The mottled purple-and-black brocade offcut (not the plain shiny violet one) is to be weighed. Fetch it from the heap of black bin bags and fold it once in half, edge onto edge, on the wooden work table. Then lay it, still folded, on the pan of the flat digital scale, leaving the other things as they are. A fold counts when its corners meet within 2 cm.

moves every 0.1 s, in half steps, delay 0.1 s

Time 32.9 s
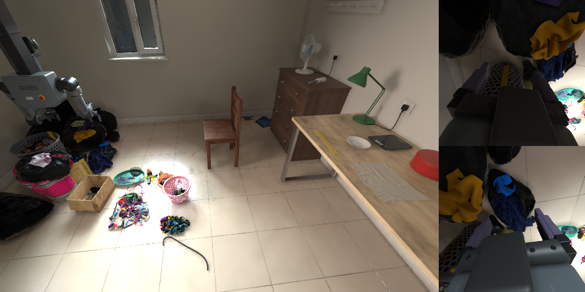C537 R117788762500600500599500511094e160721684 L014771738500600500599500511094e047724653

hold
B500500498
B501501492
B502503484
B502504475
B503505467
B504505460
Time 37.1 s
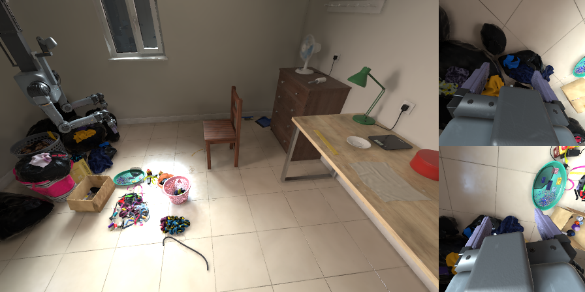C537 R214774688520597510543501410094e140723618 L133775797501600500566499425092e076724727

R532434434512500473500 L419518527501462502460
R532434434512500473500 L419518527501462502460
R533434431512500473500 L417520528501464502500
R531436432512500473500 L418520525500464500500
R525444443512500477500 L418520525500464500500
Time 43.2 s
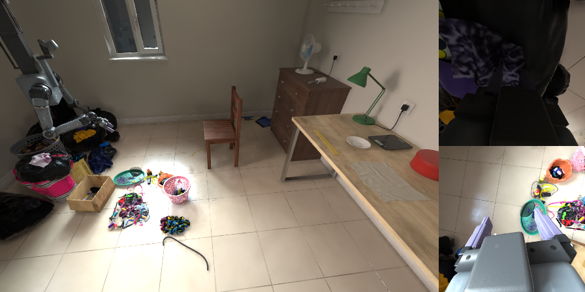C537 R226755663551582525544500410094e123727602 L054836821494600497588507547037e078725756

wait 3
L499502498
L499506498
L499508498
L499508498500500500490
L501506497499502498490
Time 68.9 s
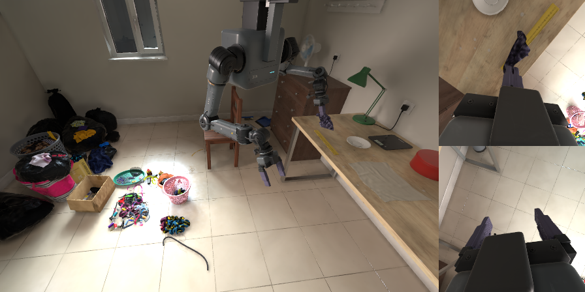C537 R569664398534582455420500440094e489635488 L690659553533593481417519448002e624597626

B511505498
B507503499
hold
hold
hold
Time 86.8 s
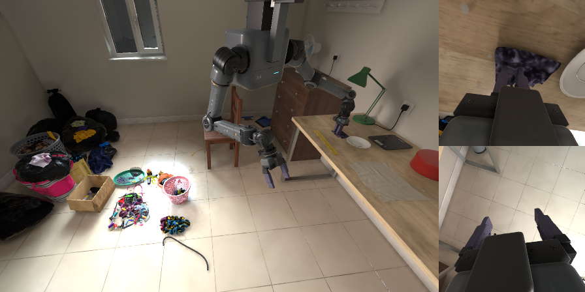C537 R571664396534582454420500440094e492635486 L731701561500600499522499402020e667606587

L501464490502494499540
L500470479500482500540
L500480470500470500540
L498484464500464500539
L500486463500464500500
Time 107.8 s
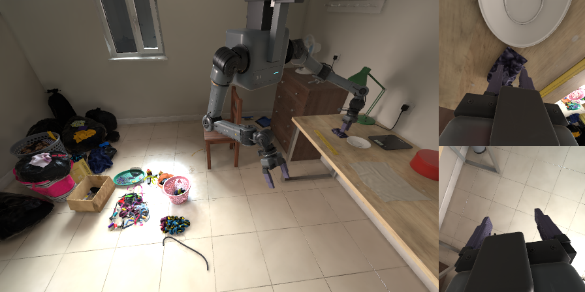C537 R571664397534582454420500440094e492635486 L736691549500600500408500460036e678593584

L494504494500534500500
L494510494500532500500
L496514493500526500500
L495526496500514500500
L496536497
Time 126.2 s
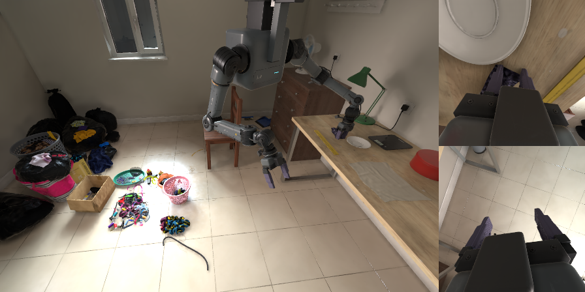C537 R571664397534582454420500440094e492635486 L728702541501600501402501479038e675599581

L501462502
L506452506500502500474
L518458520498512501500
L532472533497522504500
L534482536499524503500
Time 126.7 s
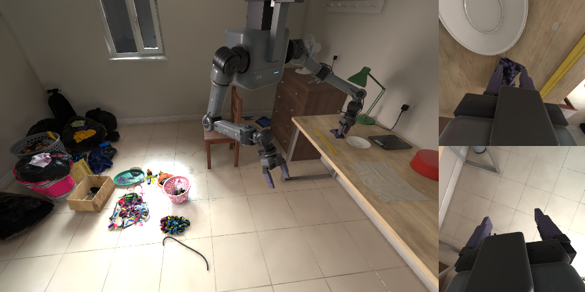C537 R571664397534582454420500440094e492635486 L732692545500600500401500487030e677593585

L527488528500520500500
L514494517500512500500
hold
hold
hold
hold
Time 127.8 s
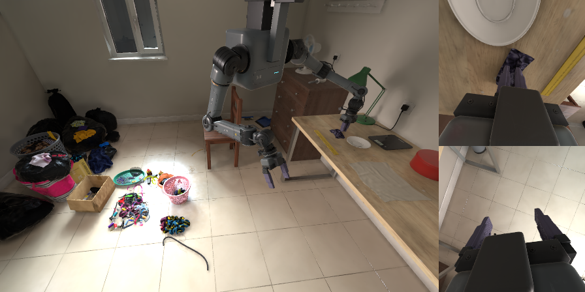C537 R571664397534582454420500440094e492635486 L733691549500600500402500479012e677591587

L483506503500468500500
L485506502500468500500
L485508502501468502500
L487514501501474502500
L489520501500480500500
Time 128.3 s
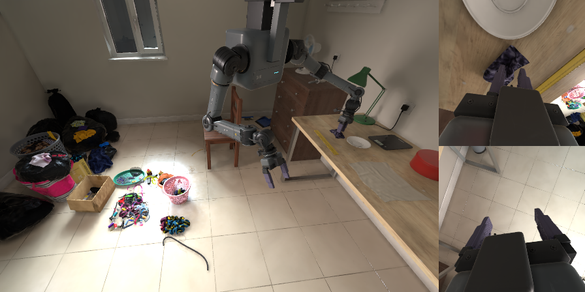C537 R571664397534582454420500440094e492635486 L729693550500600500412500452030e675594589

L493526499
L497530499500498500500
L502526499
L500520500
L500516500
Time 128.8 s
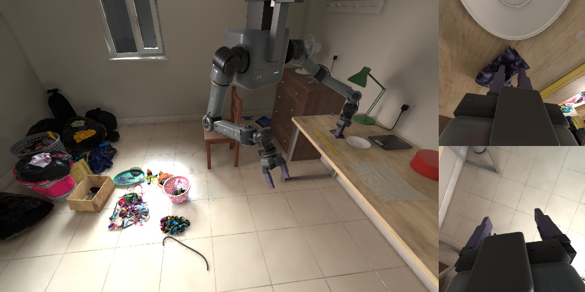C537 R571664397534582454420500440094e492635486 L728700550499600500415500448030e674597586

L500512500
L500506500
hold
L500502500
hold
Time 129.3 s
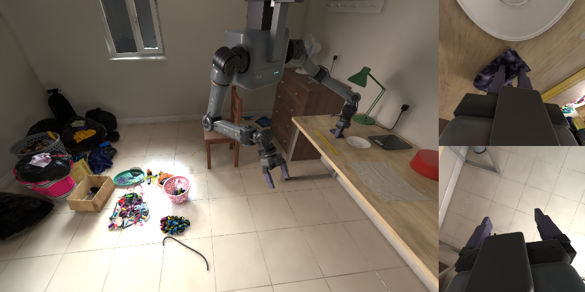C537 R571664397534582454420500440094e492635486 L728702550500600500415500448030e673598585

L500500500
hold
L500502500
L500504500
L500506500
L500506500
L500508500
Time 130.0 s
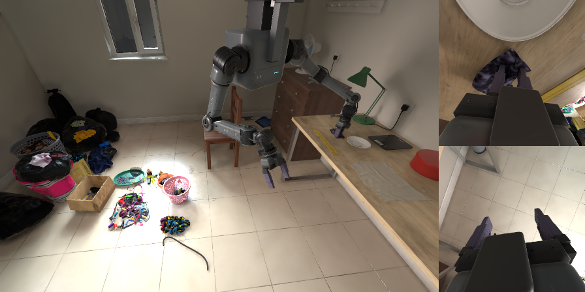C537 R571664397534582454420500440094e492635486 L728702550500600500415500448030e673598585

L497508499500500500504
L495506498
L495506498500500500508
L492504498
L491506496498500501510
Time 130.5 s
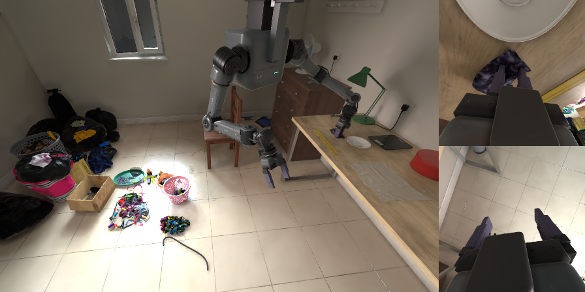C537 R571664397534582454420500440094e492635486 L728702549500600500415500448037e673598586

L494506497
L494506497501500502505
L492506498
L492506498500500500504
L491506496
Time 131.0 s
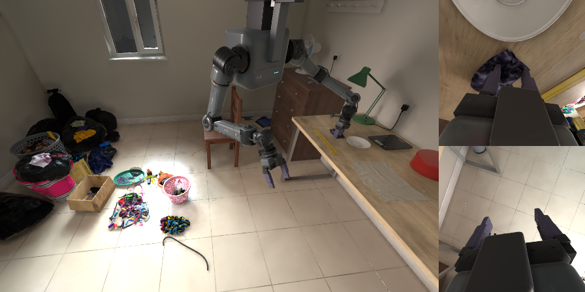C537 R571664397534582454420500440094e492635486 L727702549500600500415500448050e673599586

L491506496498500501504
L491506496
hold
hold
hold
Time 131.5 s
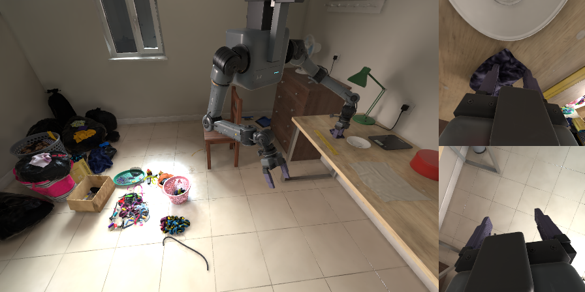C537 R571664397534582454420500440094e492635486 L726702548501600500415500448054e673599586

hold
L495494498
L495484498
L497472499
L503462501500498500496
L506464503500492500500
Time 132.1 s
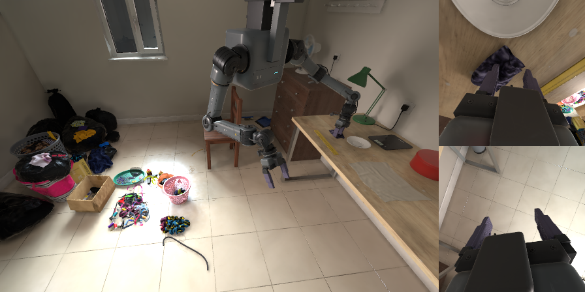C537 R571664397534582454420500440094e492635486 L725697548500600500415500447054e673596589

L506472503501486502500
L509482504501476502500
L512488505500470500500
L513492507500468500500
L512492509500466500500
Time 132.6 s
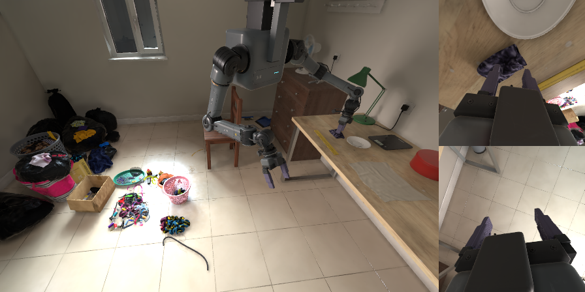C537 R571664397534582454420500440094e492635486 L728691550500600500429500429050e674594590

L514492508500466500500
L514492508500466500500
L516492507500466500500
L514492508500466500500
L513492507500466500500
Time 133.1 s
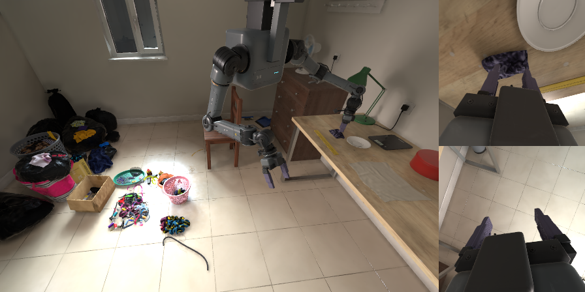C537 R571664397534582454420500440094e492635486 L732689552500600500456500410050e674595588

L513492507500466500500
L516492507500466500500
L514492508501468502500
L510494506500474500500
L509494504500480500500
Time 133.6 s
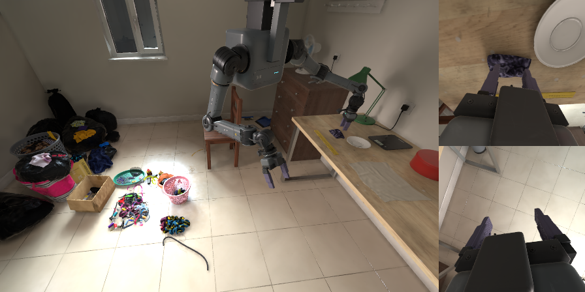C537 R571664397534582454420500440094e492635486 L736687554499600500485500401050e675595587

L505498504500488500500
hold
hold
L497500502500510500482
L496502505500520500500
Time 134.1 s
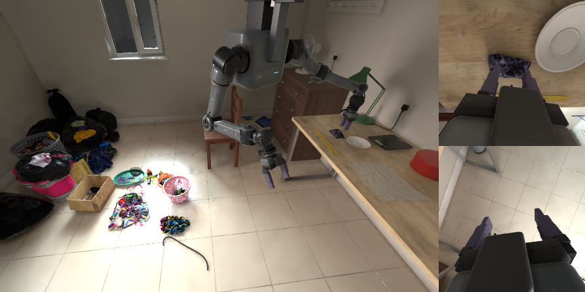C537 R571664396534582454420500440094e492635486 L736687554499600500488499401050e675595587

L495504507500526500500
L493504508500532500500
L493504508500536500500
L493504508500536500500
L493504508502534499500
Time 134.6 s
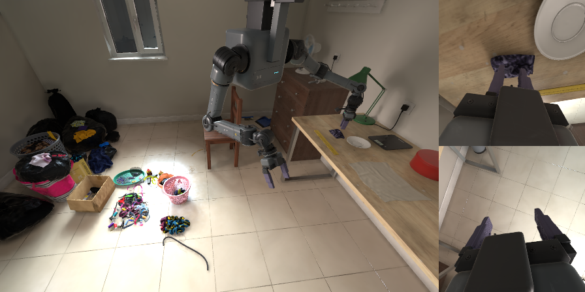C537 R571664397534582454420500440094e492635486 L734688556499600500458500409032e675593589

L493504508500534500500
L493504508500536500500
L493502508500536500500
L493502508500534500500
L493504508500534500500
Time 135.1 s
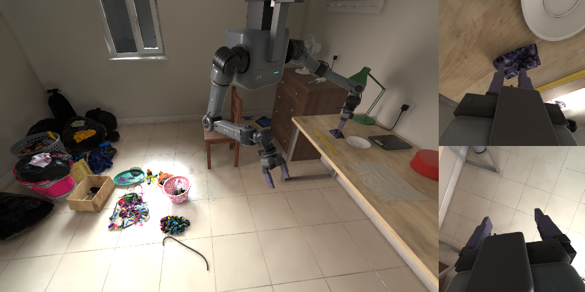C537 R571664397534582454420500440094e492635486 L732689559500600500431500428032e675591592

L493504508500536500500
L493504508500536500500
L493504508500534500500
L493504508500534500500
L493504508500536500500
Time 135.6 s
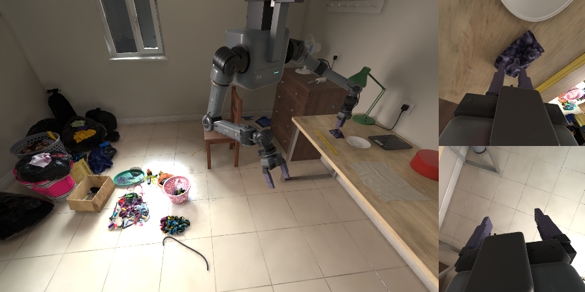C537 R571664397534582454420500440094e492635486 L731690561500600501411500455032e675588595

L493504508500536500500
L493504508500534500500
L493504508500534500500
L493504508500534500500
L493504508500534500500
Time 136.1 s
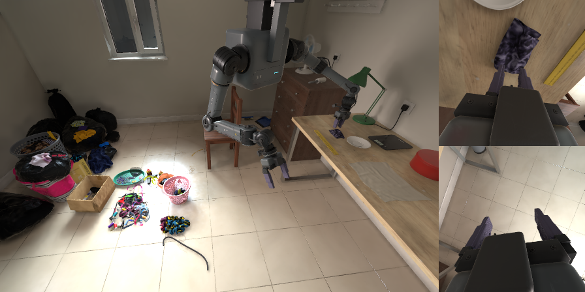C537 R571664397534582454420500440094e492635486 L729691563500600501401500488032e675585597

L491504509500536500500
L493504508500536500500
L495504507500534500500
L495506507500534500500
L494506506500536500500
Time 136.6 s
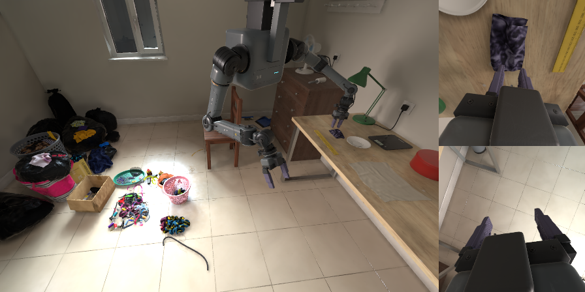C537 R571664397534582454420500440094e492635486 L727692566500600501402500522032e675581598

L494510506500532500500
L497522504500520500500
L496534505
L497534502
L499526503
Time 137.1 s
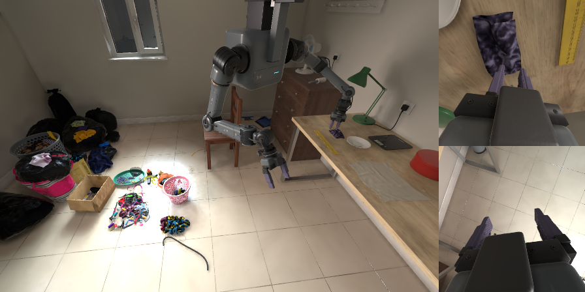C537 R571664397534582454420500440094e492635486 L726699567500600501407500537032e675585597

L503518501
L502512499
hold
hold
hold
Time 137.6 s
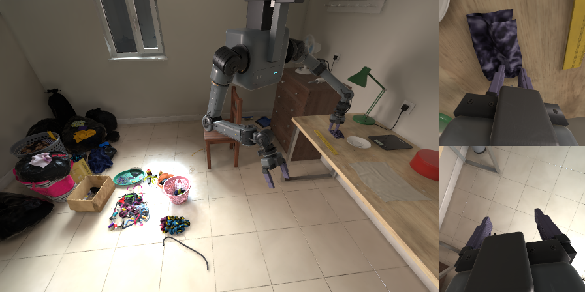C537 R571664397534582454420500440094e492635486 L726702567500600501407500537032e674588595

L500500500
L500502500
L500506500
L500506500
L500506500500500500496
L500508500
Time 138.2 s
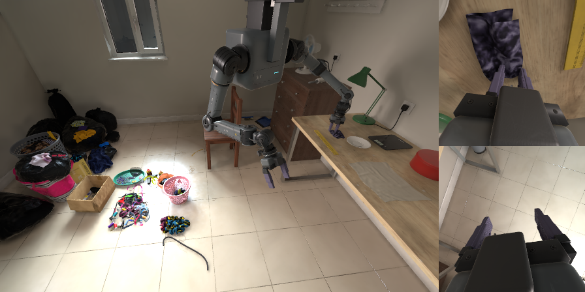C537 R571664397534582454420500440094e492635486 L726702567500600501407500537032e674588595

L500508500500500500493
L499506498
L499506498501500502493
L499506498
L499506498
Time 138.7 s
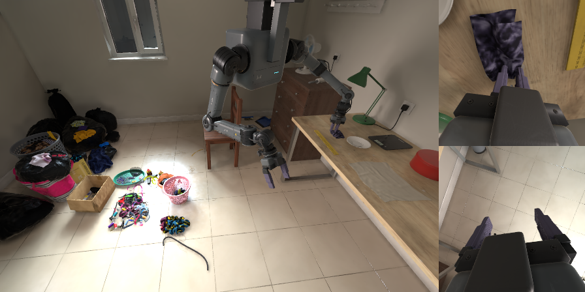C537 R571664397534582454420500440094e492635486 L727702567500600500407500537021e674589594

hold
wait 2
L499500498
L499500498500500500490
L502500499
L503500498500500500490
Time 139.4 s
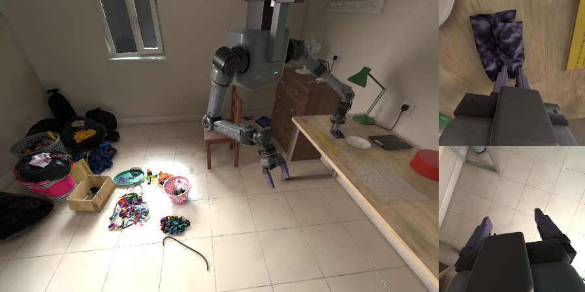C537 R571664397534582454420500440094e492635486 L727702566500600500407500537021e675589594

L505500497
L505500497500500500495
L503500501500500500495
L501500502500500500495
L500500500
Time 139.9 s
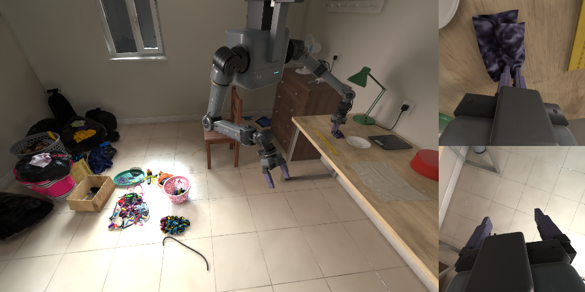C537 R571664397534582454420500440094e492635486 L728702566500600500407500537006e675589593

hold
L500500500500500500495
hold
hold
hold
L500500500500500500516
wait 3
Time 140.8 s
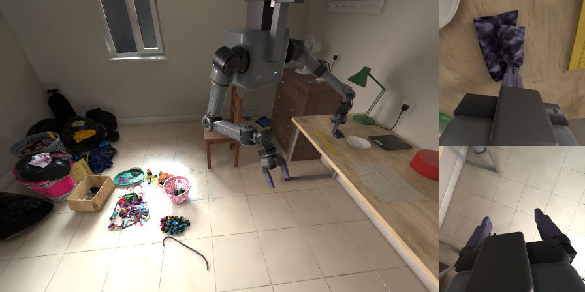C537 R571664397534582454420500440094e492635486 L728702566500600500407500537002e675589593

hold
hold
hold
hold
L500494500
L500482500
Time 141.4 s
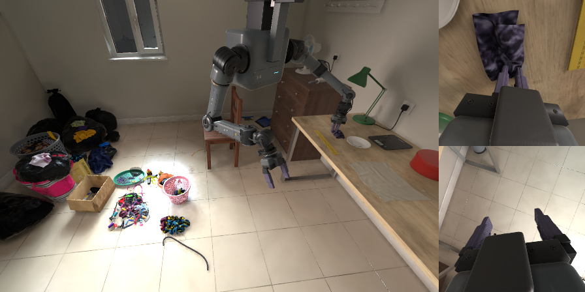C537 R571664397534582454420500440094e492635486 L728701566500600500407500537018e675589593

L502468499500498500532
L503460496500496500500
L503464494500488500500
L503480494500476500500
L503492496501468502500
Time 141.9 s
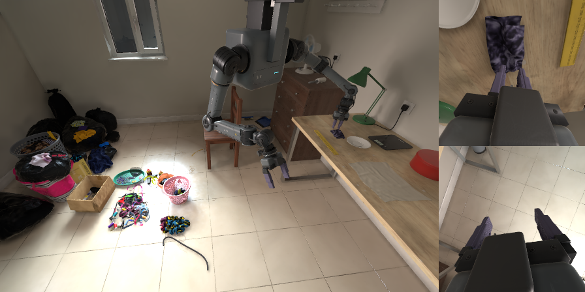C537 R571664397534582454420500440094e492635486 L729693565501600500404500527042e676583596

L504494495499464503500
L506494494500464500500
L506496494500466500500
L505496493500466500500
L504496491500466500500
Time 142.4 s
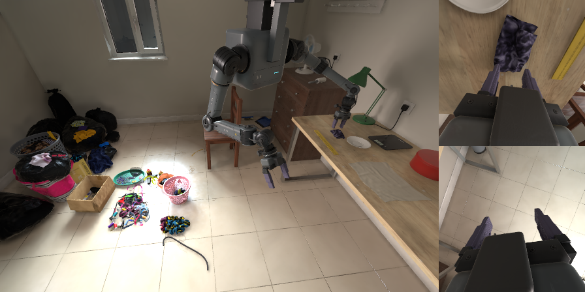C537 R571664397534582454420500440094e492635486 L730692563500600500400500494050e676586595

L505496493500466500500
L505496493500466500500
L505496493500464500500
L507496492500464500500
L505496493500466500500
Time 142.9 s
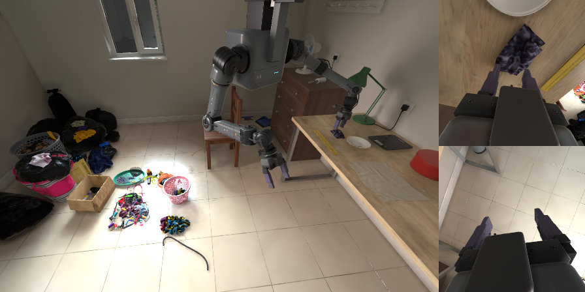C537 R571664397534582454420500440094e492635486 L732691561500600500408500461050e675588593

L505496493500466500500
L506496494500466500500
L505496493500466500500
L507496492500466500500
L507496492500466500500
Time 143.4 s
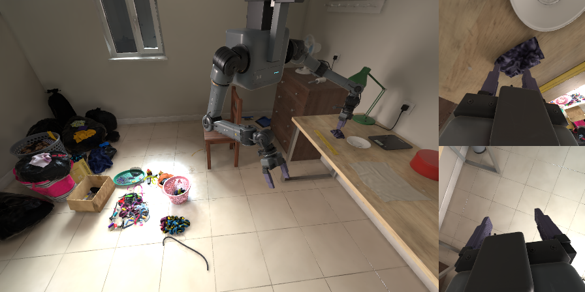C537 R571664397534582454420500440094e492635486 L733689559500600500426500433050e675591591

L505494493502466499500
L505494493502464499500
L505496493500464500500
L505498493500466500500
L506496494500466500500
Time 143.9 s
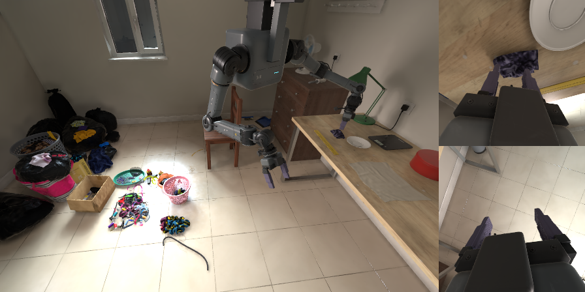C537 R571664397534582454420500440094e492635486 L735688557500600501452500412050e675593589

L505496493500466500500
L507496492500466500500
L507496492500466500500
L505496493500468500500
L504496495500474500500
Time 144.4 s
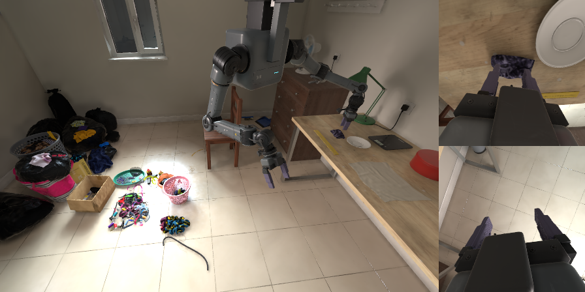C537 R571664397534582454420500440094e492635486 L737687555500600500483500401050e675595586

L503498496500484500500
hold
L500500500500498500500
hold
hold
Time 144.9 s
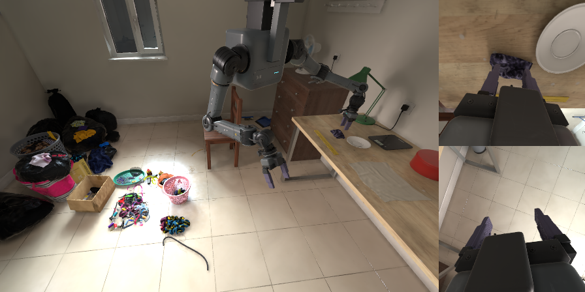C537 R571664397534582454420500440094e492635486 L737687555500600500491500400050e675595586

L507514501500504500496
L512530500499506498500
L510538501499506498500
L508540502
L504540500500502500500
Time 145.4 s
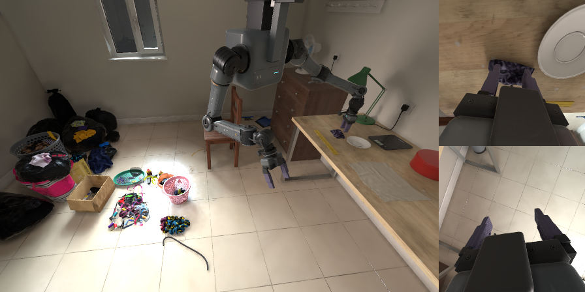C537 R571664397534582454420500440094e492635486 L739695555500600500487500401050e676597581

L502536499
L500528500
L501520502
L500514500
L500510500
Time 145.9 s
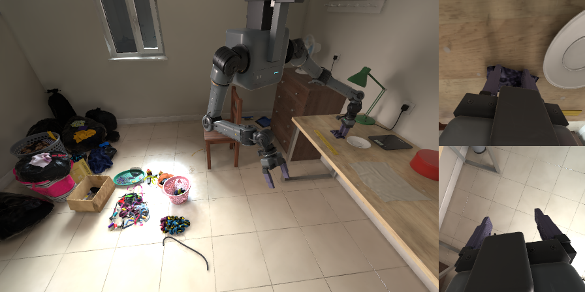C537 R571664397534582454420500440094e492635486 L739702555500600500487500401046e676600576

L500506500
hold
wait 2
L500504500
L500506500
hold
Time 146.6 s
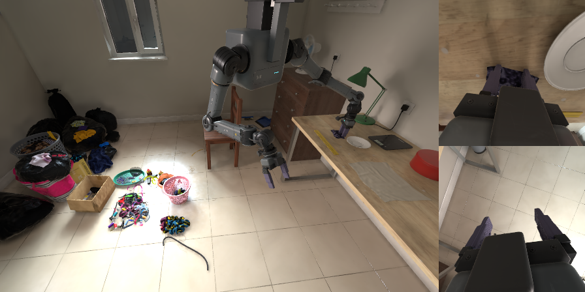C537 R571664397534582454420500440094e492635486 L739702555500600500487500401046e676600575

L498506501500500500490
L497508499500500500490
L497508499500500500490
hold
L496508500500500500490
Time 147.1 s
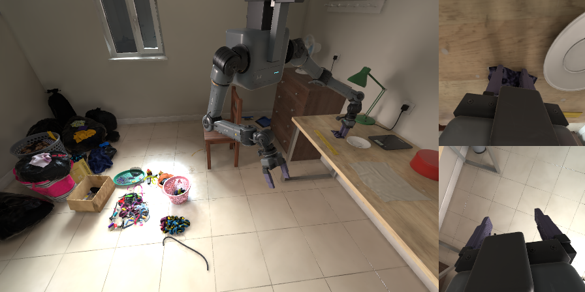C537 R571664397534582454420500440094e492635486 L740702555500600500487500401036e677600575

L496508500500500500490
L496508500500500500490
hold
hold
L496508500500500500490
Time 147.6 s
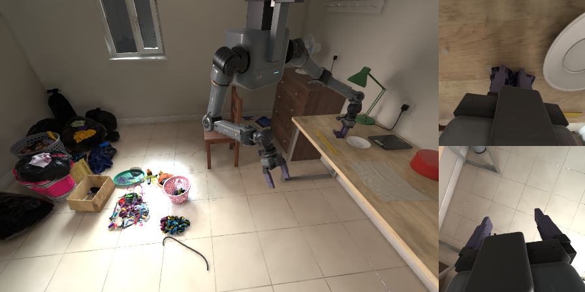C537 R571664397534582454420500440094e492635486 L740702555500600500487500401027e677600575

L496508500500500500490
L496508500500500500491
L496510500500500500491
L496510500500500500495
L494508501
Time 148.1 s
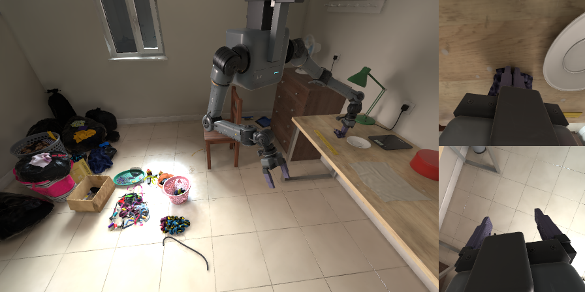C537 R571664397534582454420500440094e492635486 L740702555500600500486500401007e677600575

hold
hold
hold
L496510500
hold
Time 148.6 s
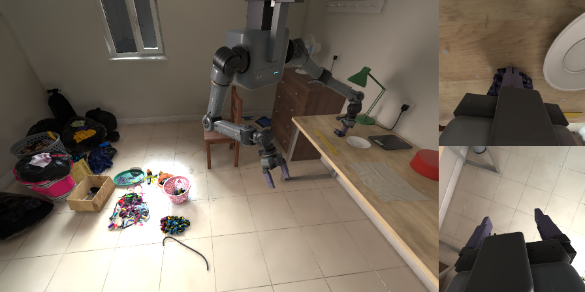C537 R571664397534582454420500440094e492635486 L740702555500600500486500401002e677600575

hold
L496494500
L496484500
L499466503
L501448502
